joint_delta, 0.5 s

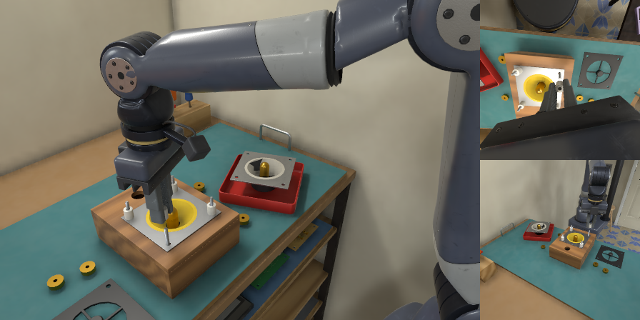R joints -29 25 74 0 81 0, 456 223 157, -1 0 -100, -49 87 0, 15. Torso joints 430. Camera 67 421 511, 62 -58 -53, -68 -73 0

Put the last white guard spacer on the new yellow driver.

R498504525500471502485
